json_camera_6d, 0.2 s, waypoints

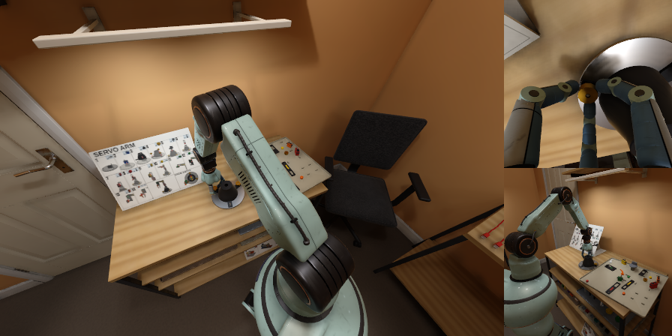R -195 105 874, -1 66 75, 86 38 -33, 27, tips 0 -22 146, 20 9 145, -17 13 146. Base. Head -48 48. Camera 1553, 0 -67 -74
{"arm": {"position": [-0.195, 0.105, 0.874], "rotation": [0.507, -0.643, 0.574, 0.862, 0.383, -0.332], "gripper": 0.027, "thumb": [0.000, -0.022, 0.146], "index": [0.020, 0.009, 0.145], "middle": [-0.017, 0.013, 0.146]}, "base": [0.000, 0.000, 0.000], "head": [-0.839, 0.839]}

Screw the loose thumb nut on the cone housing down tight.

{"arm": {"position": [-0.195, 0.103, 0.871], "rotation": [0.508, -0.642, 0.574, 0.861, 0.384, -0.332], "gripper": 0.039, "thumb": [0.000, -0.027, 0.146], "index": [0.025, 0.016, 0.146], "middle": [-0.023, 0.015, 0.146]}, "base": [0.000, 0.000, 0.000], "head": [-0.839, 0.839]}
